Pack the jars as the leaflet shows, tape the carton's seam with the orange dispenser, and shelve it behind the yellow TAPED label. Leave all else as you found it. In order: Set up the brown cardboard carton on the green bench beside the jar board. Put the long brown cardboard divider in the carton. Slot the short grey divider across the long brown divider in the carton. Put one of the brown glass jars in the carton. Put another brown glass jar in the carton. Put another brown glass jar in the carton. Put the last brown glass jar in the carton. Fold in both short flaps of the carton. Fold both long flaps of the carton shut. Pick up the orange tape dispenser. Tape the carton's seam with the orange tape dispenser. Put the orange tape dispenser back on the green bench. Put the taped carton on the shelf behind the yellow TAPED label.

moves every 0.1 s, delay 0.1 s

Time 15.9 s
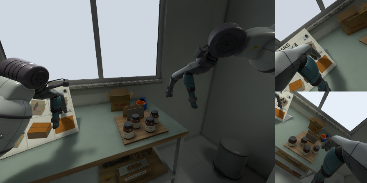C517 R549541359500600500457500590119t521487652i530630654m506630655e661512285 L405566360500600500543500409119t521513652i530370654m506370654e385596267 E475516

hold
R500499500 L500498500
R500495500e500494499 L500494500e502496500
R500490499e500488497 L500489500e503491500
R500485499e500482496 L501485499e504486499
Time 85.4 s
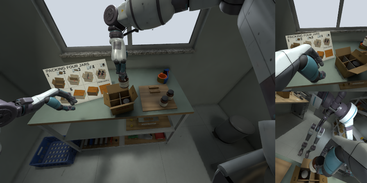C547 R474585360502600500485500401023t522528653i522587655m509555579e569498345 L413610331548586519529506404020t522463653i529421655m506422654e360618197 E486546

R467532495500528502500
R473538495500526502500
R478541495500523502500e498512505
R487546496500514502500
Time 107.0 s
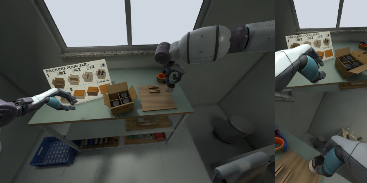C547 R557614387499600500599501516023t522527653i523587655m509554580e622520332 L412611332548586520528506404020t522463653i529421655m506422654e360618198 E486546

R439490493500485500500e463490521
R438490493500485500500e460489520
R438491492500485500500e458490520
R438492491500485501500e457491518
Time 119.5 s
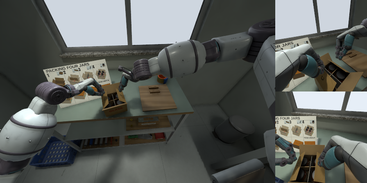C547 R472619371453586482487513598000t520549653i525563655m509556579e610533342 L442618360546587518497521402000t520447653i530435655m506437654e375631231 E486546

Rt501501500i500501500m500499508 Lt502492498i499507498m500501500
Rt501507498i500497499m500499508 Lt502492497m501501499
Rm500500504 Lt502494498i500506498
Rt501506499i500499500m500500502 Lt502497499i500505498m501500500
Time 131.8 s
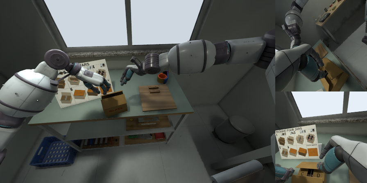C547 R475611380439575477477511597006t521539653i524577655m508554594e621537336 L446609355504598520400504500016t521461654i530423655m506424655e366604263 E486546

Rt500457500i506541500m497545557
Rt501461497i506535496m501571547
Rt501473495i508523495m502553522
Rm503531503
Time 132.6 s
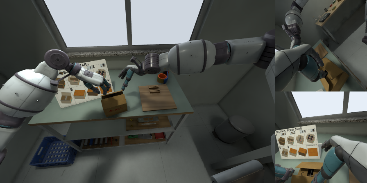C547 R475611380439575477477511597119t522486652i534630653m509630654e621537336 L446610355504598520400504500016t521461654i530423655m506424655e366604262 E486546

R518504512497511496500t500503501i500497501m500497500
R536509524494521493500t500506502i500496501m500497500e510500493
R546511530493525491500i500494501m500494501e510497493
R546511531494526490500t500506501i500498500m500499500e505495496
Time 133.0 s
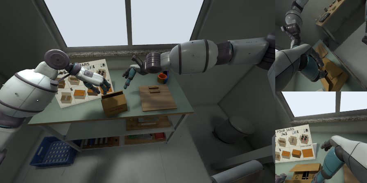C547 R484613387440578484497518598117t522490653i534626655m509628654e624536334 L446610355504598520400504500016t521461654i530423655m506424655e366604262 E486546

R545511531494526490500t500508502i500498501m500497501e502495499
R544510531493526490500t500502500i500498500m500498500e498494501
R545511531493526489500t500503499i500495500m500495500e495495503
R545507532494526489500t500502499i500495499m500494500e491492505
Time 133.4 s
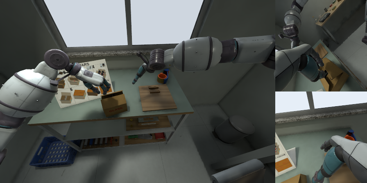C547 R503618400447585497536525590107t522496654i534622655m509624655e625534333 L446610355504598519400504500016t522461654i530423655m506424655e366604262 E486546

R545510531493526489500i500494499m500492500e488494508
R544510531493526490500t499504500e485495510
R544509532493526490500t500504500i500495500m500493500
R544510531493525489500t500506500i500494500m500495500
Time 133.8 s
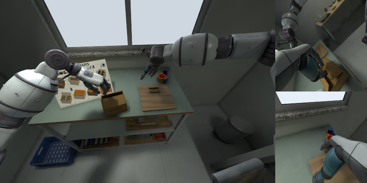C547 R522622414459591506569526568096t521499653i534615654m509616655e620533336 L446609355504598520400504500016t521461654i530423655m506424655e366604262 E486546

R544513531493525489500t500507500i500494500m500495500
R543512533493526489500t500505500i500494500m500494500
R544511534493526489500t500506500i500494500e469502517
R545510534493526489500t500505500i500494500m500494500
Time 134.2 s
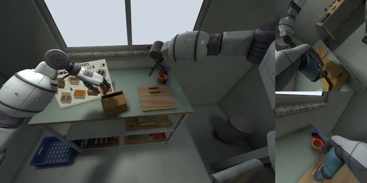C547 R541627428475597508591520535082t521506653i534608654m509609655e610534342 L446609355504598520400504500016t521461654i530423655m506424655e366604263 E486546

R545511534493526489500t500507500i500494500m500495500
R544511533493526489500t500509500i500495500m500494500
R541511530494524490500t500510500i500495500m500495500
R538510527495522491500t500503500i500495500m500495500
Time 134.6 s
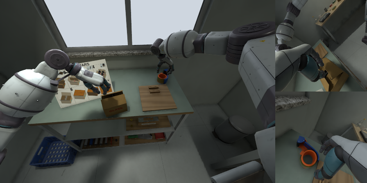C547 R563632443493600503599507493064t522516653i534601654m509602655e594540349 L446609355504598520400504500016t522461654i530423655m506424655e366604262 E486546

R528508520496516493500t500503500i500495500m500495500
R513504510t500499500i500499500m500499500
Rt500505499i500498500m500498499
Rt499500500m500498500
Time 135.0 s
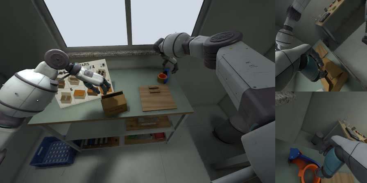C547 R570634448499600499598501479059t522518653i534597654m509599655e584546351 L446609355504598520400504500016t521461654i530423655m506424655e366604262 E486546

Rt500501500i500499500m500499500
Rt500505500i500497500m500496500
Rt500501500i500499500m501499500
R499501502
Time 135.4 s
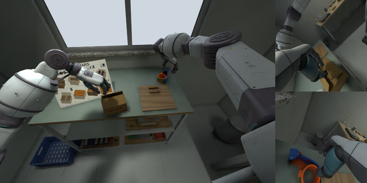C547 R570634448499600500598501479053t521522653i533595654m509596654e583546352 L446609355504598520400504500016t521461654i530423655m506424655e366604262 E486546

Ri500501500
hold
hold
R501515499
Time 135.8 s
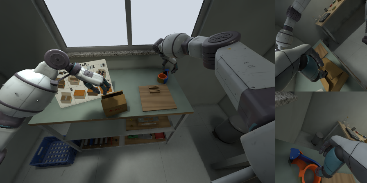C547 R570634448500600500598500479054t521521653i534595654m509596655e583546352 L446609355504598520400504500016t521461654i530423655m506424655e366604262 E486546

R501530498
R501539498
R500534499500499500500
R500527499
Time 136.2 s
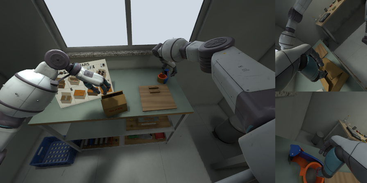C547 R571648447499600500598500479054t521521653i534596654m509596655e580554352 L446609355504598520400504500016t521461654i530423655m506424655e366604262 E486546

R499521499
R500517499
R500516499t500502500i500499500m500498500
R500511499t500505500i500495500m500495500
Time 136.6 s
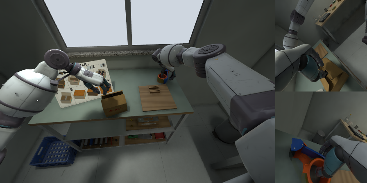C547 R570656447499600500598500480054t521521653i534595654m509596655e578559352 L446609355504598520400504500016t521461654i530423655m506424655e366604263 E486546

R500505500
Rt500505500i500495500m500495500
Rt500504500i500495500m500495500
Rt500504500m500495500
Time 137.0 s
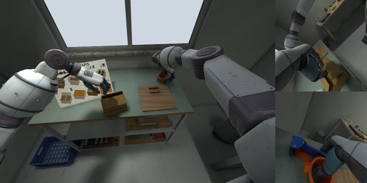C547 R570657447499600500598500480044t521526653i533590654m509590654e577560352 L446609355504598520400504500016t521461654i530423655m506424655e366604262 E486546

Rt500504500i500495500m500495500
Rt500504500i500495500m500495500
Rt500504500m500495500
Rt500505500i500495500m500495500
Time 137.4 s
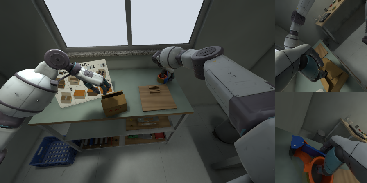C547 R570657447499600500598500480032t522531653i533583654m509583655e578560352 L446609355504598520400504500016t521461654i530423655m506424655e366604262 E486546

Rt500505500i500495500m500495500
Rt500505500i500498500m500495500
Rt500505500i500501500m500495500
Rt500502500m500495500
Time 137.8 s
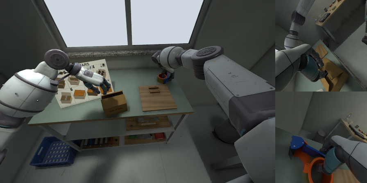C547 R570657447499600500598500480023t522536654i534581655m509578655e578560352 L446609355504598520400504500016t521461654i530423655m506424655e366604262 E486546

Rt501512496i499493498m499494497
Rt502525491i498486496m499489494
Rt504535486i498481494m498485492
Rt503530488
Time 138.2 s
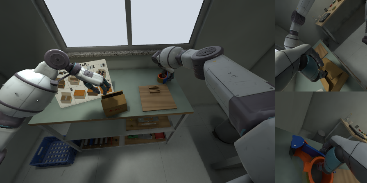C547 R570657447500600500598500480015t522541652i533578654m509575653e578560352 L446609355504598520400504500016t522461654i530423655m506424655e366604262 E486546

R500497500t503530488m499486494
R500488500i498484495
R500475500
R500460501
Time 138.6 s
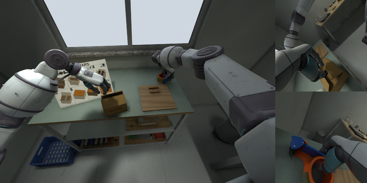C547 R570654447500600500598500480014t521541652i534577654m509574653e579557352 L446609355504598520400504500016t522461654i530423655m506424655e366604262 E486546

R500449500
R498442499e514463499
R496442496500500501500e513464497
R489452492497501507500e514472496 Le501502500
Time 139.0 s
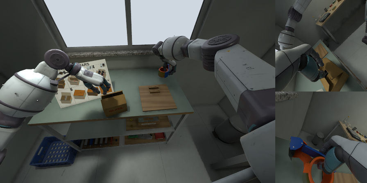C547 R570633447500600500598500480014t521541652i534577654m509574653e585542351 L446609355504598520400504500016t521461654i530423655m506424655e366604262 E486546

R484462489495503514500
R479479483492504519500
R475482482491504522500 L501499501
R473485480491503523500
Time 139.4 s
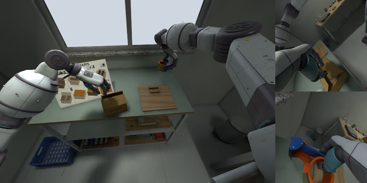C547 R562618441480598493595518475014t521541652i534577654m509574653e593537349 L446609355504598520400504500016t522461654i530424655m506424655e366604262 E486546

R471488478491504523500
R470487477491506522500
R470488476490509521500
R471489476489511520500
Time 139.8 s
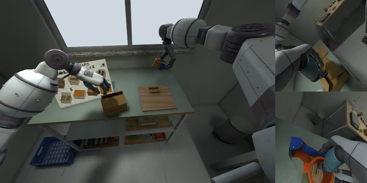C547 R546612430447583484581544462014t521541652i534577654m509574653e600539347 L446609355504598520400504500016t522461654i530424655m506424655e366604262 E486546

R473490476488513519500
R473490476488513519500
R475489476488513518500e519511491
R474488476488514517500e519510490
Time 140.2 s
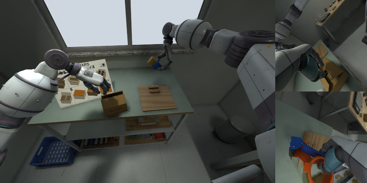C547 R536607421428567483563554443014t522541652i534577654m509574653e607543343 L446609355504598520400504500016t522461654i530424655m506424655e366604262 E486546

R475489478488514515500e518511490
R484494486492509510500
Ri497483494m499487494
R499500500
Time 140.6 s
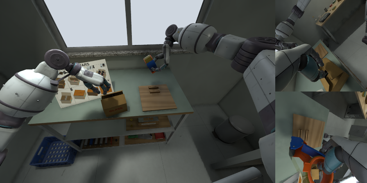C547 R527603414416553488544554428014t522541652i534577654m509574653e612547341 L446610355504598520400504500016t522461654i530424655m506424655e366605263 E486546

hold
hold
hold
hold
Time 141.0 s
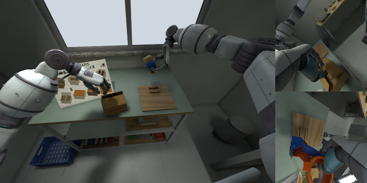C547 R527603414415552488543554428014t522541652i533577654m509574653e612547341 L446610355504598520400504500016t522461654i530424655m506424655e366604262 E486546

R500500499
hold
hold
hold
R489495490495508504500
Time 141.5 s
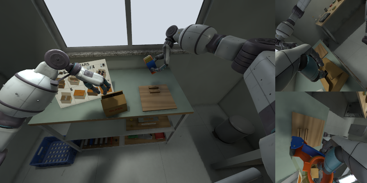C547 R527603414415552488543554428014t522541652i533577654m509574653e612547341 L446610355504598520400504500016t522461654i530424655m506424655e366604262 E486546

R478490481489515508500 L497500499500499498500t500497500i500503500m500502500
R475489477486518509500 L484499498498495491500t500496499i500503499m500501499
R475489478486518509500 L469499496496490482500t501490497i500507498m500503499
R474489477486518509500 L459500497495487478500t500497500i500503500m500503500
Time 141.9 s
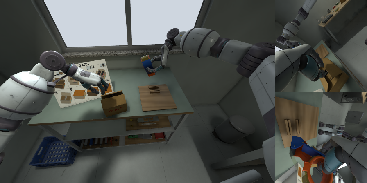C547 R515599405408540503515540410014t522541652i533577654m509574653e619551336 L438609354519597517403521490007t522454652i530428654m506426654e363607255 E486546

R474489477486518508500e522505485 L457502497495486477500t500498500i500501500m499500500
R476488477486518506500 L459501497495486476500t501490497i500506498m500503499
R477488478486518505500 L463501497496487478500t499501500i500501500m500502500
R477489479485519505500t502529488i498482493m499488495 L477501498498492486500t499499501i500502501m500504501
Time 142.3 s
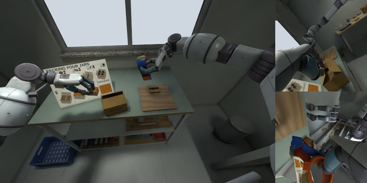C547 R506594397408536518491524403014t522541652i533577654m509574653e629552330 L425609352543589517416546472000t522449651i530432653m506428653e361613238 E486546

R475490479485519504500 L492501500499497495500m500503501
R474490479485519503500 Lt500499501i500503500m500504500
R474490479486519502500 Lt500496500i500505500m500505500
R473490480486519501500 Lt501491497i500506498m500503499
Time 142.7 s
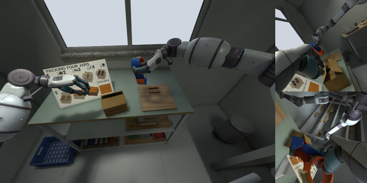C547 R495590389415539535463502407013t522541652i533577654m508574653e634552325 L423609352546587518419550470000t521451653i530433655m506433654e361614236 E486546

R472490481487519501500e507490495 L499500499t502478492i499514495m500507497
R471491480488520501500 Lt504467484i499522489m501511494
R471492479489521501500 Lt505468484i499523489
R471492479490522502500
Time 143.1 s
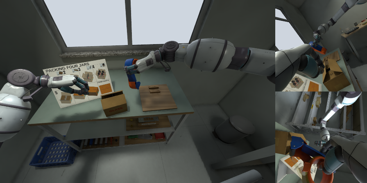C547 R483586381429547553434485426013t522541652i533577654m508574653e637547324 L423609352546587518419550470000t521445651i530435654m507438652e361614236 E486546

R471493480491522503500 Lt505470485
R470495481494522506500
R470496482498522508500 Li499522489
R473500484500521511500
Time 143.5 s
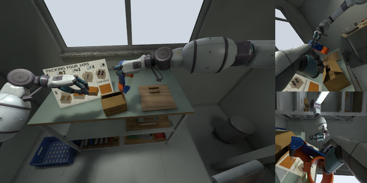C547 R473585375443547567418474449013t522541652i533577654m508574653e631534328 L423609352546587518419550470000t520445651i530435654m507438652e361614236 E486546

R476501486502520513500e475499519
R479505487503518515500
R480502487505516517500
R481505487506514518500
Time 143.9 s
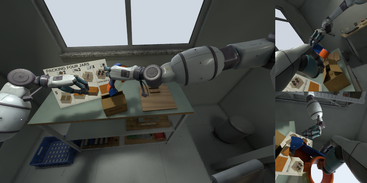C547 R464586371455535582414458470013t522541652i533577654m508574653e620540336 L422609352546587518419549470000t520445651i530435654m507438652e361614236 E486546

R482504487507513520500e470552516
R484505488507510522500e470554513
R486505488508508523500e470556508
R488509490508507523500e469558505
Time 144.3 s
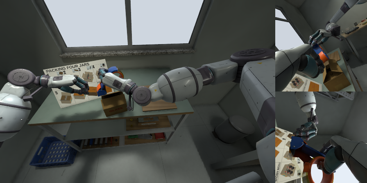C547 R458588366460515591426436479013t521541652i533576654m508574653e609562341 L423609352546587517419549470000t520445651i530435654m507438652e361614236 E486546

R490511491508507522500e468554502
R493530492506505514500e474548498
R495541494504502507500e482537496
R498530497
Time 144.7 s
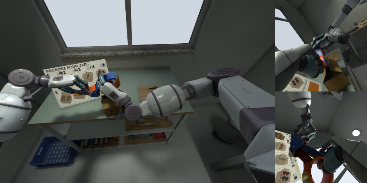C547 R455597363465500594441423478013t521541652i533576654m508574653e598581341 L422609353546587518419550470000t520445651i530435654m507438652e361614236 E486546

R500512499
hold
hold
R497510499500500494500 L503508502
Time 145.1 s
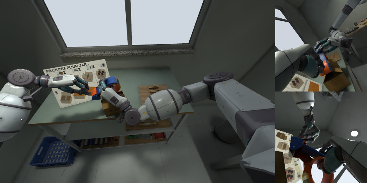C547 R454600363465499594441422477013t521541652i533576654m508574653e597583340 L422609353546587518419550470000t520445651i530435654m507438652e361614236 E486546

R494517500500500490500 L506515504500500499500
R495519500e497499502 L507518504
R498515501499500497500 L506515504
R500513500 L507512503
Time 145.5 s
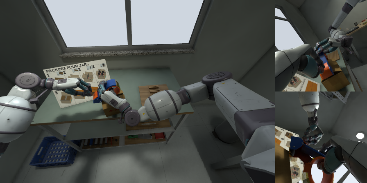C547 R453608363465503594434428477013t521541652i533576654m508574653e596584341 L425616354547586517419550470000t520445651i530435654m507438652e364617236 E486546

R500513499 L508512502
R500511499t502529489i497482493m500489495 L507512503
R500507500 L506512503
R500506500 L506512503
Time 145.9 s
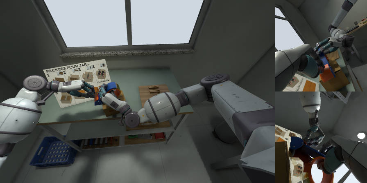C547 R453613363465503594434428478013t521541652i533576654m509574653e596586340 L428621356547586517419550470000t520445651i530435654m507438652e366620237 E486546

R500506500 L505510502
L504507502
L504505501
L504507501
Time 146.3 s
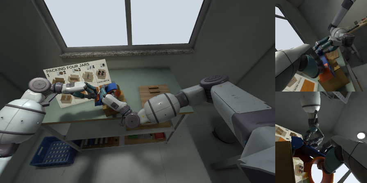C547 R453614364465503594434428478014t521541652i533576654m509574653e595587340 L429624357547586518419550470000t520445651i530436654m507438652e367621238 E486546

L504509501
Li499521490
hold
hold
Rt502523492i498484494m500492497
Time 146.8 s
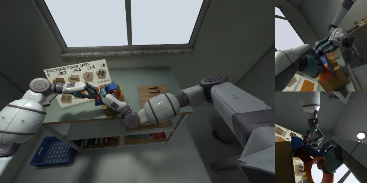C546 R453614364465503594434428478014t521541652i533576654m509574654e595587340 L429624357548586518419551470000t520445651i529435654m507438652e367622238 E486546

Rt501516495i499488496m500496499
Rt500511497i499491497m500498500
Rt500508498i499493498m500499500
Rt500506499i499495499m500499500
Rt500505499i500496499
R500501501t500504499i500497499m500500499 L504509502
R504501503t501504499i500498499 L507509503
R509500505t501503499e508494500 L512509505
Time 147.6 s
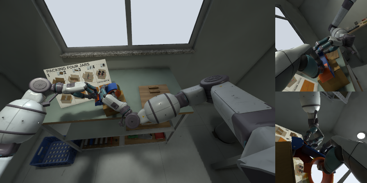C546 R454614364465503594434428478017t520538653i533577654m509575654e596587340 L430623357548586518419551470000t520445651i529435654m507438652e368622238 E486546

R515500507e513491499 L520509507
R520499510i500498500m500500501e519490496 L527509509
R525499511e523489493 L530509510
R526499510t500505499e524489493 L530508511
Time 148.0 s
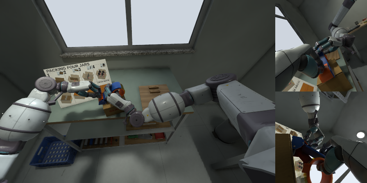C547 R463614367465503594434429478020t521536653i533578654m509576655e603583338 L440623360548586517419551470000t520445651i529435654m507438652e370623242 E486546

R526500510e523490492 L529508510
R525500510e522491492 L529509510
R524500510e521491491 L528509510
R524501510m500500499e520491491 L528509510
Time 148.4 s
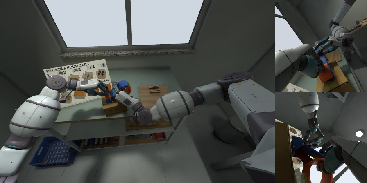C546 R472613371465503594434429478020t521536653i533578654m509576655e613579335 L449623363548586517419551470000t520445651i529435654m507438652e375625248 E486546

R525500510e520491490 L529509511
R525501510e520491490 L529509511
R525500510e520491490 L529509510
R526501510e520491489 L529509510
